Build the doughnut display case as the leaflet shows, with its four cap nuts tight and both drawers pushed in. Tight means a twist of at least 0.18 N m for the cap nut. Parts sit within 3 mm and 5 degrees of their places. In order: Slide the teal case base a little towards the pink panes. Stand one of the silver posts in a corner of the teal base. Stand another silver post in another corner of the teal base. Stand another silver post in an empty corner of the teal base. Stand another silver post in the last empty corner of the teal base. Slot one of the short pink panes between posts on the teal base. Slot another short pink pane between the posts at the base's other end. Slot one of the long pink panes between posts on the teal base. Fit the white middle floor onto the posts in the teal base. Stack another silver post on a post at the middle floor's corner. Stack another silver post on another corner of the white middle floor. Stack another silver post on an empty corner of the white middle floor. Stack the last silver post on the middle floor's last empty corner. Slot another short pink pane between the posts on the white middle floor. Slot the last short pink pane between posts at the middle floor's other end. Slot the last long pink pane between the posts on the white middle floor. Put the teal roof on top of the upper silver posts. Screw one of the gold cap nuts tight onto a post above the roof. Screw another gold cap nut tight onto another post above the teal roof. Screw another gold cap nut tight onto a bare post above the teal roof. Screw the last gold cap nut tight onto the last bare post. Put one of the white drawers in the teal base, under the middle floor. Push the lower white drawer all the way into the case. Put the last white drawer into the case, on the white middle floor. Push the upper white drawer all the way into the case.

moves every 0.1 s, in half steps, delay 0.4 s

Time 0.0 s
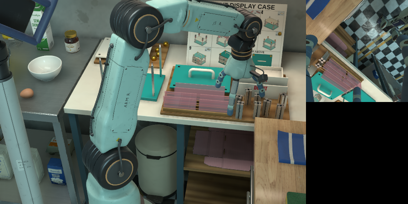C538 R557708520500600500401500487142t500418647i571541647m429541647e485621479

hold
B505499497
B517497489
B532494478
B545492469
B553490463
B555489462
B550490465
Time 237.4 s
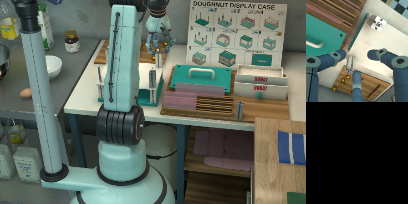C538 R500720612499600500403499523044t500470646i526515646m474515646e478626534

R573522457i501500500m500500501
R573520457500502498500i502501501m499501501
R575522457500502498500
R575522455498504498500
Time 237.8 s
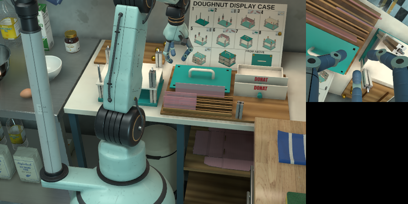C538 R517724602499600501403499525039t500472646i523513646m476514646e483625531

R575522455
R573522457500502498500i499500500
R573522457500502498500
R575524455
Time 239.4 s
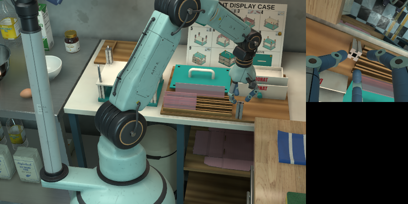C538 R571751569499600500405499531040t500472646i524514647m476514647e512637532

hold
Rt500505500i495496500m506497500
Rt500511500i489493500m511494500
Rt500512500i489493500m511494500
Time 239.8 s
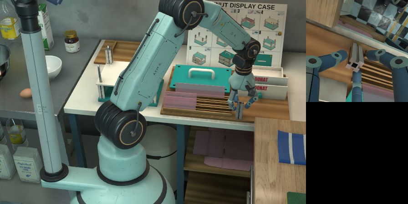C538 R571755569500600500405500531040t500472646i524514647m476514647e514639533

Rt500501499i497498498m503498498
Rt500506496i490494493m511493493
Rt500513492i481490487m520488486
Rt500518491i478489486m523487485
Rt500515493m523491487
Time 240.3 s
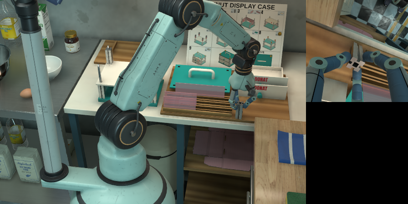C538 R571755569500600501405500531026t500479647i518510648m481511648e514638533

Rt500513494i479490488
hold
Rt500510495i482492490m520493490
Rt500507497i485494493m516496493
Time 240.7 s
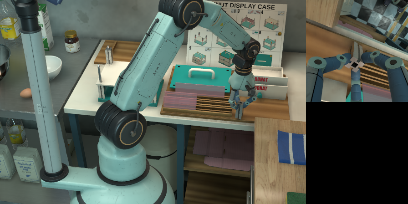C538 R571755569500600500405500531020t500482644i516508645m483507645e514639533

Rm517496492
R500498500
R500482500
R500462500
R500442500
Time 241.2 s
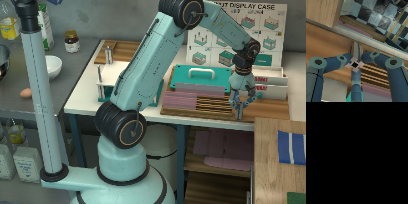C538 R571755569500600500405500531021t500482645i517508645m483508645e514639533

R500426500t500508496i483494491m518495491
R498418502t500510495i481493489m520494489
R492422505t500512494i478491488m523492488
R481434513t500512494i478491487m524492487
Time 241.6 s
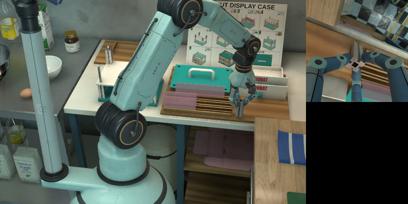C538 R571750569500600500405500531021t500482645i517508645m483509645e511636531

R467448522498498500500
R452460533498496500500
R439472540500494500500i477491487
R433478543
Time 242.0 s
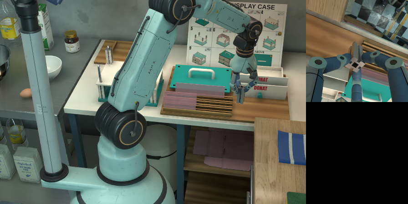C538 R570733570500600501405500531020t500483644i516508645m483509645e504630527

R433480543500496502500
R435478544500494502500
R433478547
R433478545500496502500
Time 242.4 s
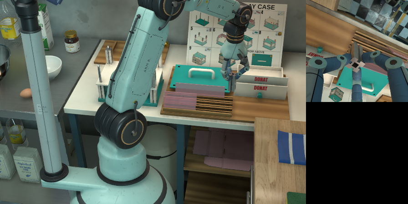C538 R559726578501600500404501528020t500483644i516509645m483509645e496627527

R433480543500494502500
R435480544
R433478545502496500500
R433478545500494500500
